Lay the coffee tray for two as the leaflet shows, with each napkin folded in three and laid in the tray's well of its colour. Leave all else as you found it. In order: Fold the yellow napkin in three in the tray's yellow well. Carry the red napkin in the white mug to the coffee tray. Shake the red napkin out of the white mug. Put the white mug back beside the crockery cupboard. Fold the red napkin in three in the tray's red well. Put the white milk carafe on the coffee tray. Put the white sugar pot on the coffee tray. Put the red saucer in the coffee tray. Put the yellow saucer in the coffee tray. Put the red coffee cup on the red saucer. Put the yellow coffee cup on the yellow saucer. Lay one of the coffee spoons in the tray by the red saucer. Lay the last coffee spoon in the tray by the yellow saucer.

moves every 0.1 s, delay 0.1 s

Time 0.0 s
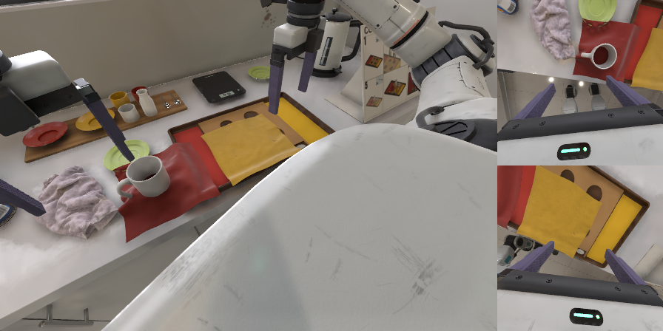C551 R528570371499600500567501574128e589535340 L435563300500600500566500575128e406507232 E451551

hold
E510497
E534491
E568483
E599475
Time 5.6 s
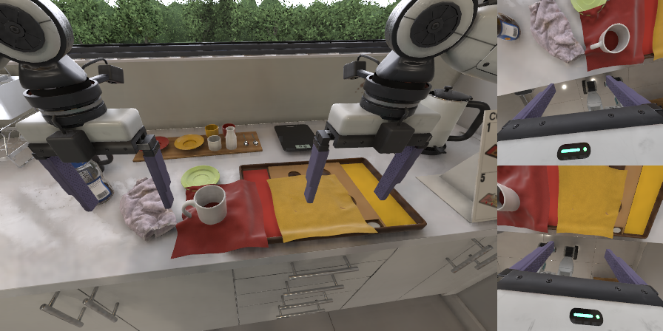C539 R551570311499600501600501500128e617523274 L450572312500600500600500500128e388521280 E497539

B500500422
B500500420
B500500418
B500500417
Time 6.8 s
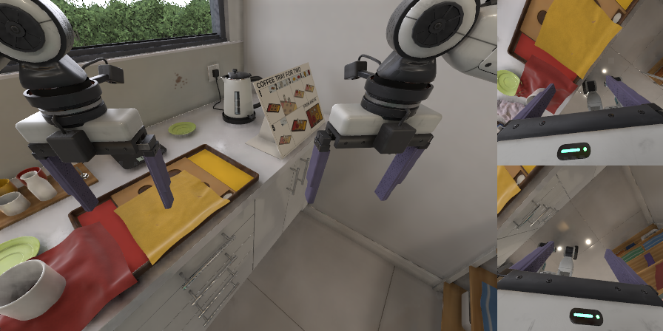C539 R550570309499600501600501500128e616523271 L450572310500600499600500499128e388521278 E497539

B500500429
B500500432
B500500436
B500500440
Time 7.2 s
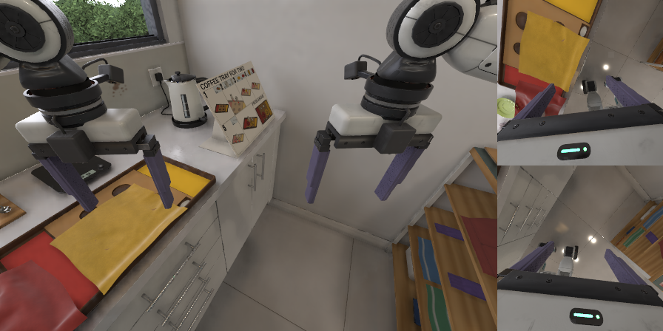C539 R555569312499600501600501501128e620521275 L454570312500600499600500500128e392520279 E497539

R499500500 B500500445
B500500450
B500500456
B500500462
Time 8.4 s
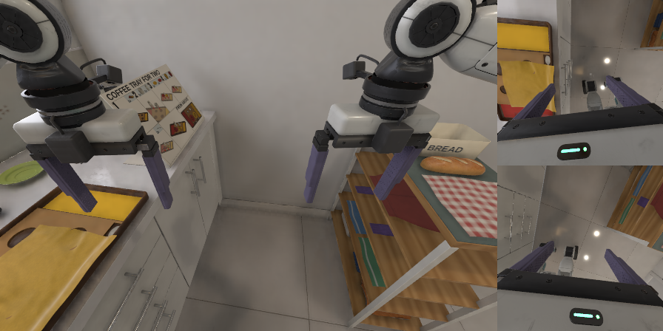C540 R545570319499600501600501507128e611522291 L444571313499600500600501507128e383521275 E497539

B543500500
B548500500
B543500500
B530500500
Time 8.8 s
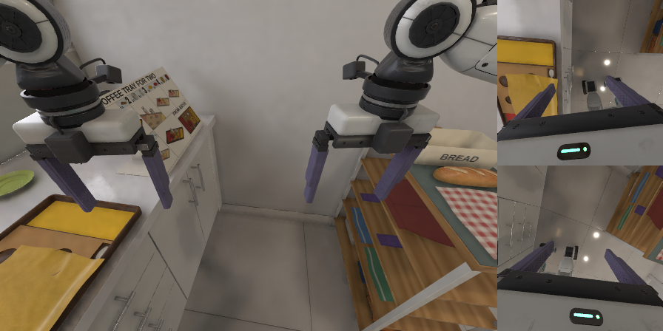C538 R548569319499600501600501505128e614521290 L447570314500600500600500506128e385520278 E497539

R500499498 B513500500
B503500507
B503500522
B507500539
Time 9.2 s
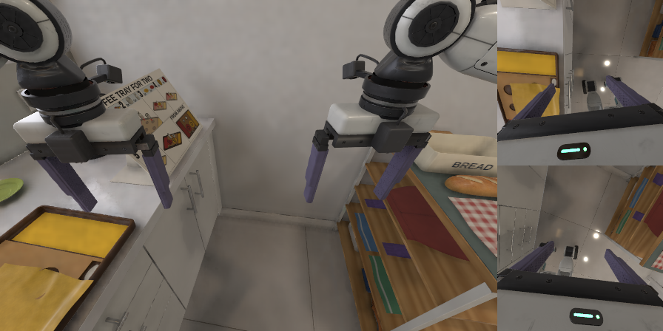C539 R541571319499600501600501507128e606524291 L441572312499600500600501507128e378522272 E497539

R498501502 L498501502 B511501552
R498500501 B514501561
B515501566
L500500500 B515501567
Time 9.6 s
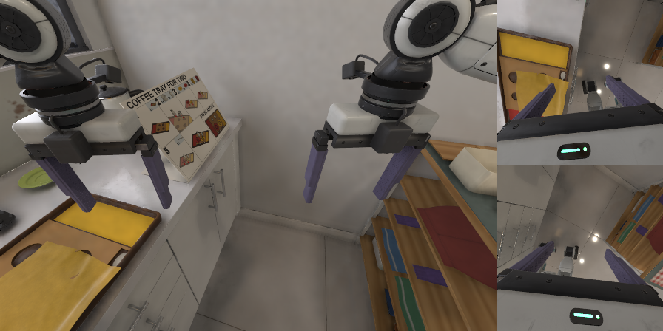C539 R540571317499600501600501510128e605524293 L440573307500600500599500510128e378523264 E497539

B514500563
B512500555
B509500543
B506501527
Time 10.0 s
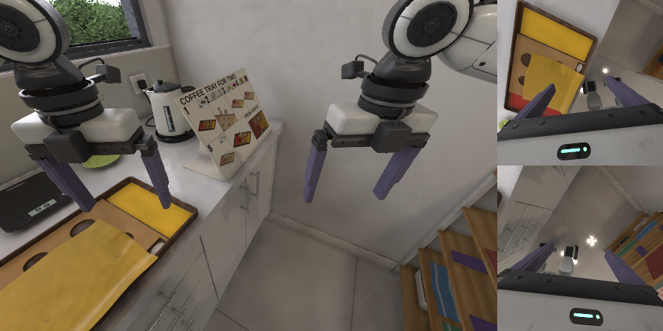C539 R540571314499600501600501509128e606523287 L440572304500600500600500509128e379522262 E497539

R501500499 L501500500 B502500511
R502500499
hold
hold
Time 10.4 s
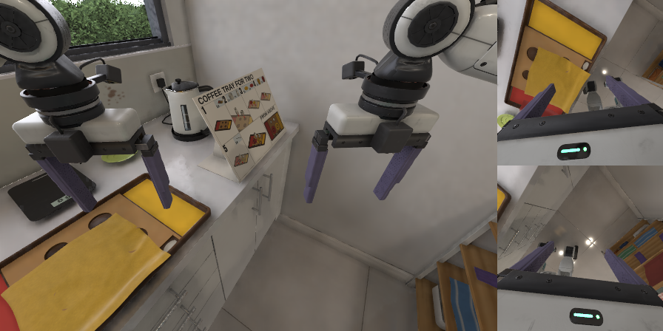C539 R547568313499600501600501505128e613521282 L447570308500600500600500506128e384519270 E497539

hold
L500500500
hold
hold
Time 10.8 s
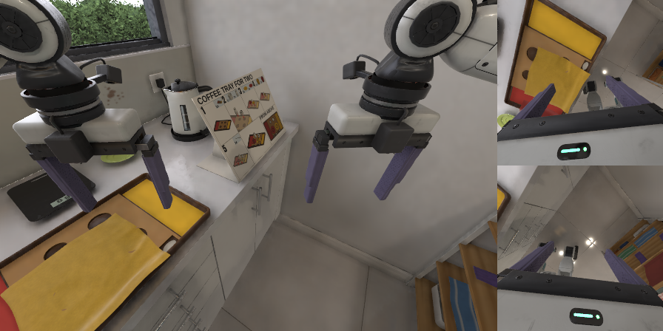C539 R547568313499600501600501505128e612521283 L446570308500600500600500506128e384519270 E497539

hold
B504500500
B516500500
B528500500
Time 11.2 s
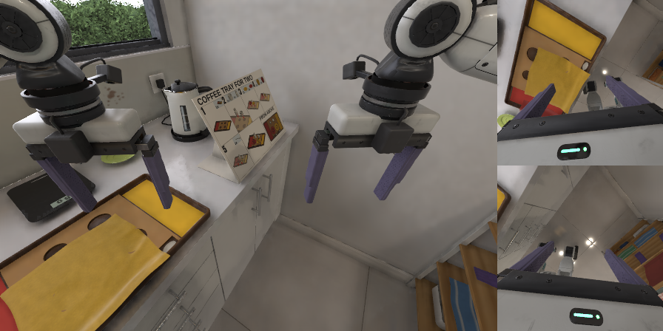C539 R546568315499600501600501505128e612521285 L446569310499600500600501506128e384519272 E497539

B532500500
B525500500
hold
B501500503
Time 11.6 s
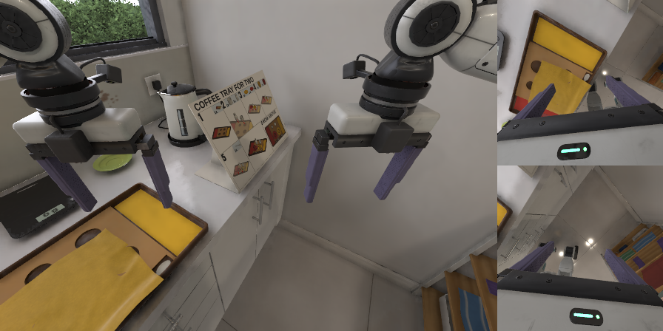C539 R551567314499600500600501507128e617519284 L451569307500600499600500507128e389518268 E497539

B499500507
B500500511
B501500513
B502500514
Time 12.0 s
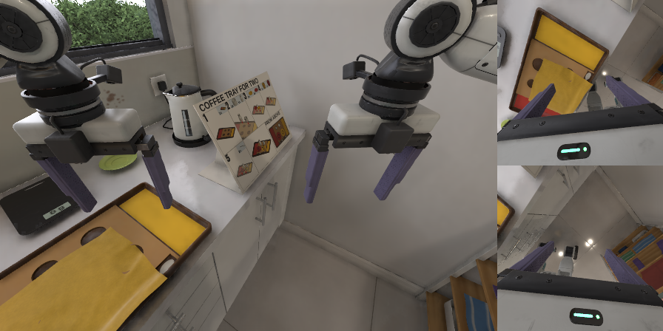C539 R550567314499600501600501508128e617520285 L450569307500600500600501508128e389518266 E497539

B503500514
B502500513
B502500510
B501500506
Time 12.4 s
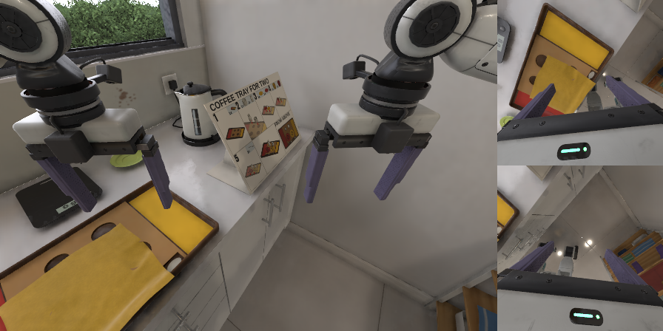C539 R546573312499600501600501506128e612525282 L445574306500600500600500507128e384524267 E497539

hold
hold
B500500500
B500500502
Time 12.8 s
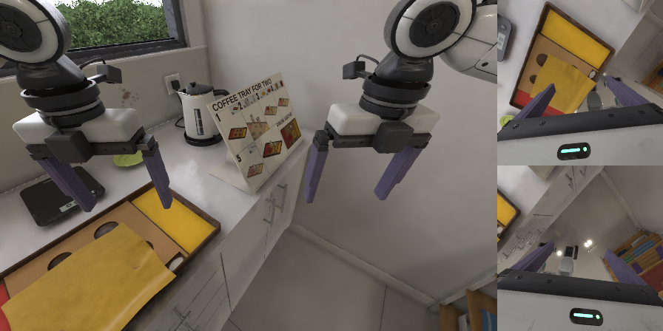C539 R546573312499600501600501506128e612525282 L446574307500600500600500506128e384524268 E497539

hold
B501500503
B501500504
B500500504
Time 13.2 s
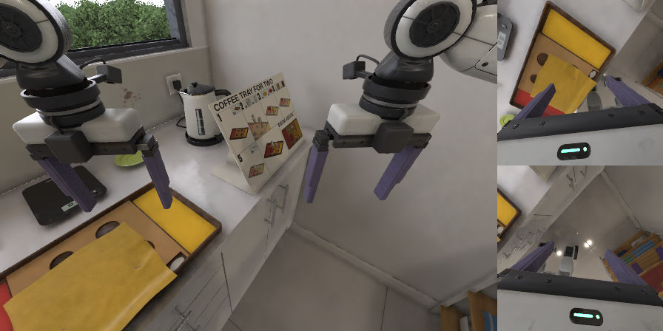C539 R546573313499600501600501506128e612525282 L446574307500600500600500507128e384524268 E497539

B500500504
B501500505
B501500506
B501500506
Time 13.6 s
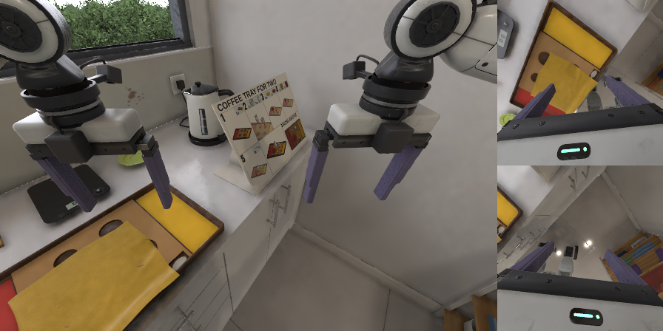C539 R546573313499600501600501506128e612525282 L445574307500600500600500507128e384524268 E497539

B501500506
B501500507
B501500507
B501500507
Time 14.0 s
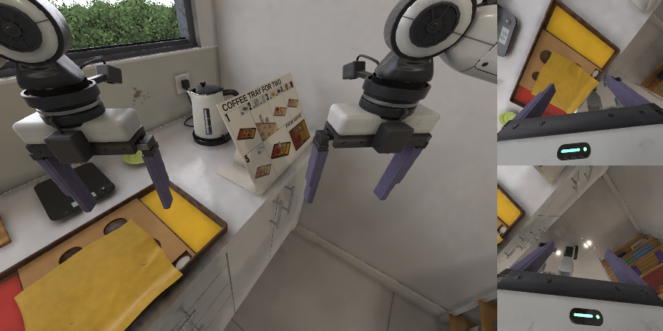C539 R546573313499600501600501506128e612525282 L445574306500600500600500507128e384524267 E497539

B501500508
B501500508
B501500508
B501501509
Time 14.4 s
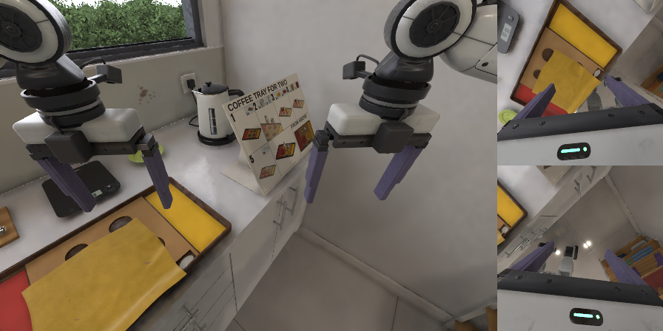C539 R549570313499600501600501506128e615523283 L448572308500600500600500506128e386521269 E497539

B501501509
B496501487
B492502473
hold
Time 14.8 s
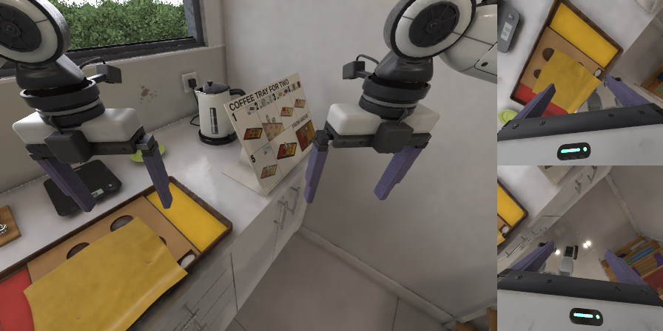C539 R552570310499600501600501502128e617523278 L451572308500600500600500503128e388521271 E497539

hold
hold
hold
hold
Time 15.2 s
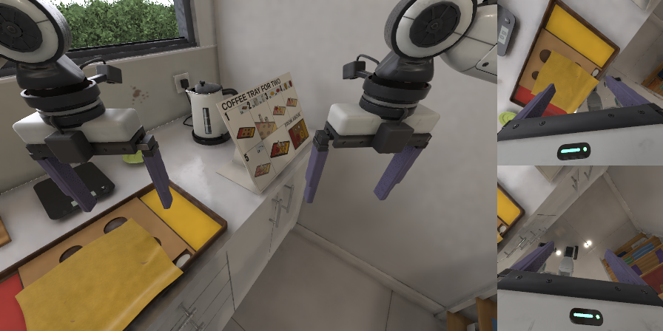C539 R547573312499600501600501506128e613525281 L446574306500600500600500506128e384524268 E497539

hold
hold
hold
hold
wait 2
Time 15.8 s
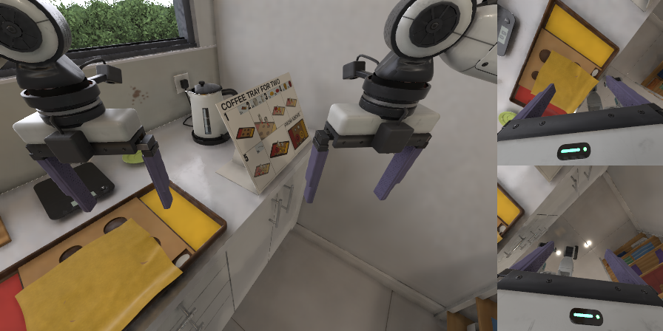C539 R546573312499600501600501506128e612525282 L446574307500600500600500506128e384524268 E497539

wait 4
B500500504
B500500514
B499500529
R499500500 L499500500 B499500544
R498500500 L498500499 B499500556
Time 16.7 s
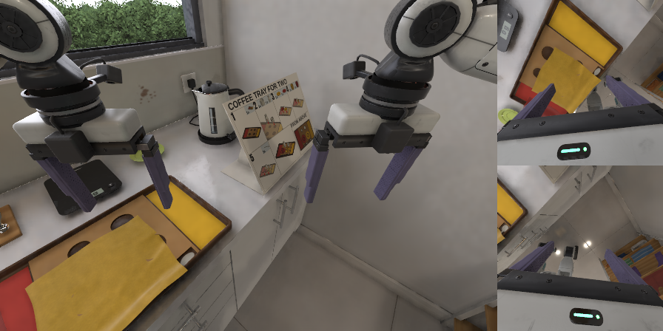C539 R543573313499600501600501509128e608525287 L443574305499600500600501509128e381524261 E497539

B499500564
B498500569
B498500571
B498500568
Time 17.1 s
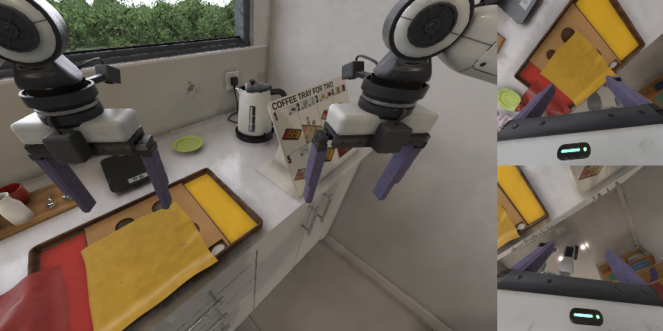C540 R537570313499600501600501510128e602523288 L437572304500600500599500510128e375521259 E497539

B499500561
B499500552
B499500540
L501500500 B499500525
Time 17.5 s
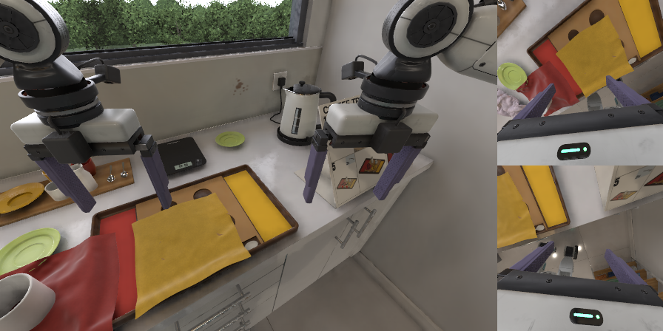C538 R543570315499600501600501508128e609522288 L443571307500600500600500509128e381521265 E497539

R501500500 B500500510
R502500500 L502500501
L501500501
hold
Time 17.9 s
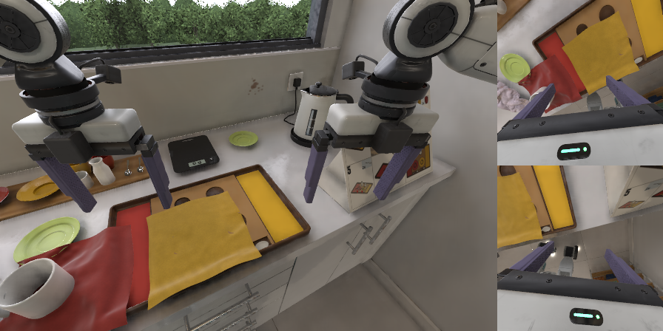C539 R545568316499600501600501504128e610520284 L444569311500600500600500505128e382519273 E497539

hold
hold
hold
B500500501
B500500511
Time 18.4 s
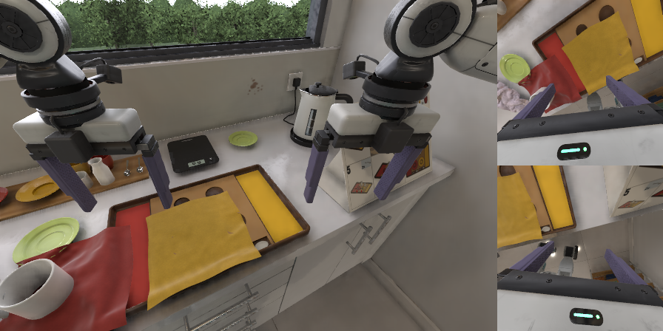C539 R544568315499600501600501505128e610520284 L444569311500600500600500505128e381519273 E497539

B500500528
L499500500 B500500545
R498500500 B500500553
L499500499 B500500552
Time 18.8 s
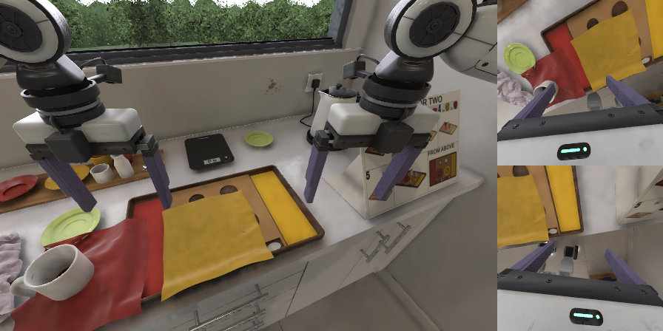C538 R539569315499600501600501510128e606521287 L439570306500600500599501510128e379520265 E497539

B500500541
B500500524
R501500500 L501500501
R502500500 L502500501
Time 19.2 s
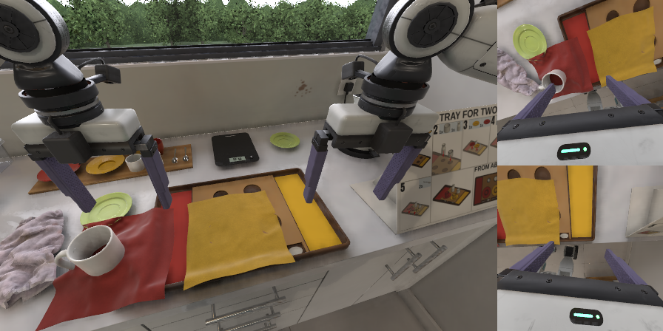C539 R547570313499600501600501505128e612523282 L446571308500600500600500505128e384521270 E497539

hold
hold
hold
hold
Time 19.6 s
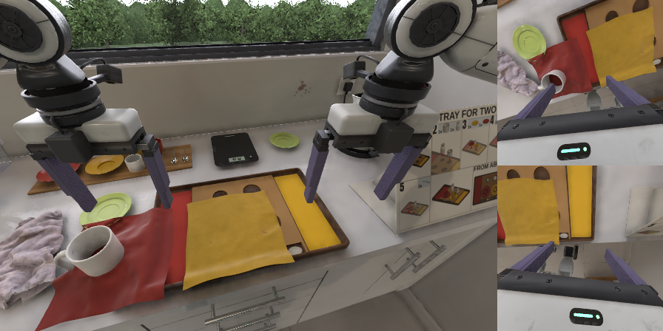C539 R547570313499600501600501505128e612523281 L446571308500600500600500505128e384521270 E497539

hold
R497501504500500500496 L504501500500500500496
R493503509500499500488 L510503499500499500488
R488505517500498500500 L518506498500498500500
R483507523500498500480 L525508497500498500480
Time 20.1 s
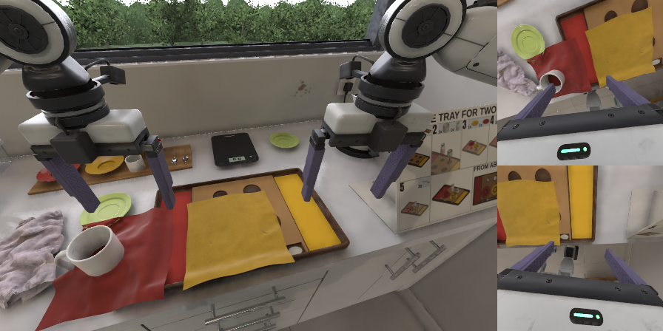C539 R545571316499600501600501505128e609523284 L450572308500600500600500506128e386521273 E497539

R480508527500498500500 L529509497500498500500
R478509529501497500489 L531510497500498500492
R477509529501497500500 L532510497500497500500
R478509529501498500488 L532510497500497499488
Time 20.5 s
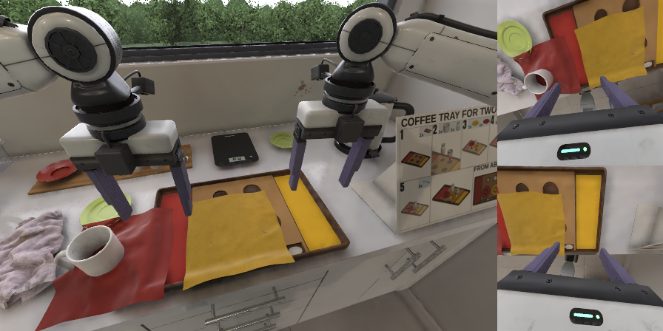C539 R536574327499600500600501509100e598524292 L462576306499600499600501509100e395521280 E497539

R478508530501498500500 L532510497500498499500e521497514
R478508529501497500492 L531509496500498499492
R478508529501497500500 L531509496500497500500
R478509529501498501492e469500510 L531510497500497499492
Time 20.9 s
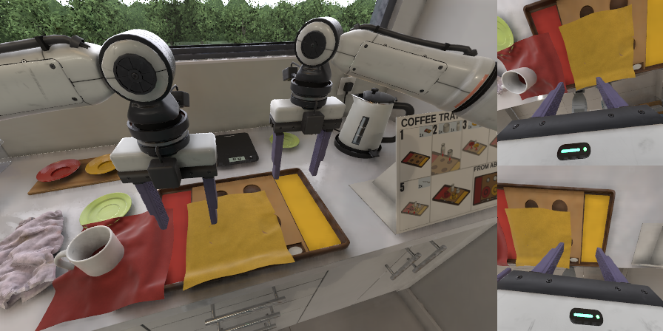C539 R526578340500600500599500513080e584525298 L476581305499600499599501513080e406520287 E497539

R478510526501498501500 L529511498500498499500
R478510522501497500492 L527512499501498499492
R477513516501497500500 L525513501501498500500
R476515509501498500496 L523514502500498500496
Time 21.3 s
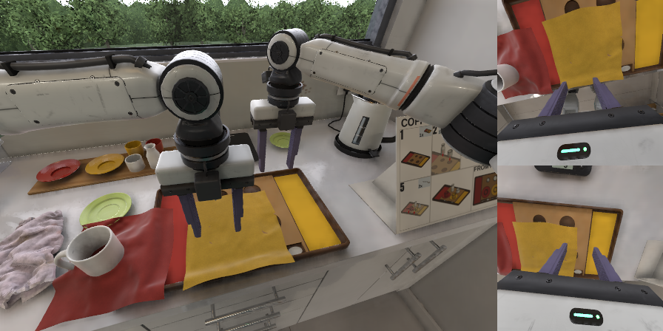C539 R517583351499600500599501517064e571527302 L489586304499600500599501517064e416521292 E497539

R475518503 L520515504
R475519498501498500492 L517516505500499499492
R475520496 L516517506500498499500
R476519497501499501496 L516517506501498499496
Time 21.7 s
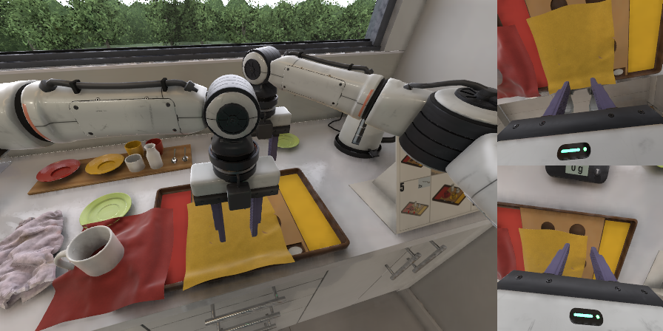C539 R506591351500600500598500520052e561531303 L497593306499600499598501520052e424525295 E497539

R479519497501498501500 L513517506501498500500
R483519497 L511517505
R487518498500499500500 L509517503e508506502
R490517498e491506500 L506516502e505505501
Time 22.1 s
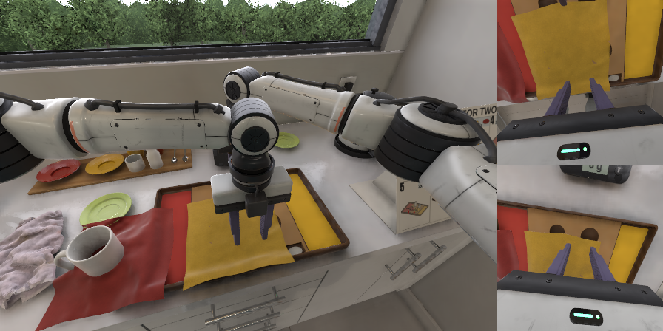C539 R497599350499600501598500522048e555536303 L503600308499600500598501522048e430528296 E497539

R494516499e496505500 L504516501e503507501
R498516500e499505500 L502516500
R500516501e501507500 L500515500
R501514500 L500513500
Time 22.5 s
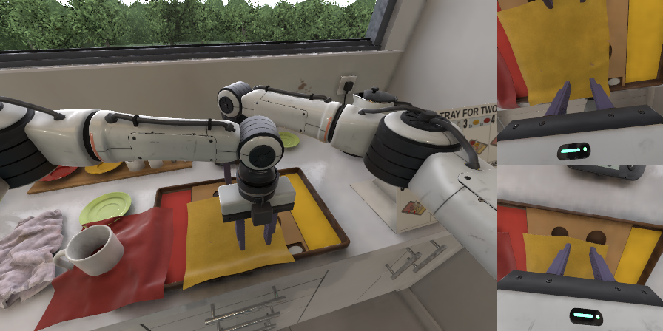C539 R495606350500600501598500522048e554537303 L504607308499600500598501522048e431531297 E497539

R500510500 L500510500
R500507500 L500507500
hold
hold
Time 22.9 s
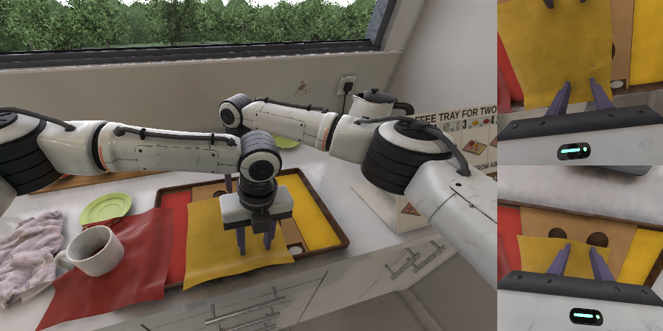C539 R495611350499600501598501522048e554540303 L504611308500600500598500522048e431533297 E497539

hold
R500501500 L500501500
R500502500 L500502500
R500503500 L500503500
R500503500 L500503500
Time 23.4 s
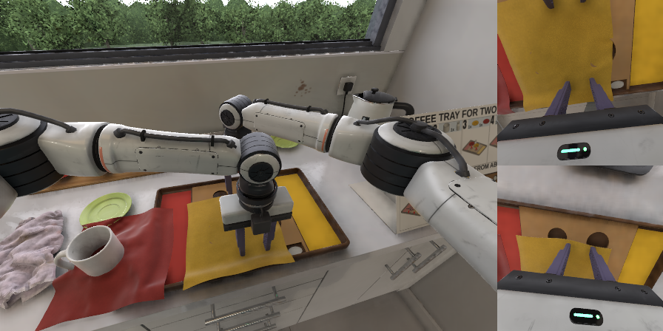C539 R495611350499600501598501522048e554540303 L504612308500600500598500522048e431533297 E497539

R500504500 L500503500
R500504500 L500503500
L500504501
hold
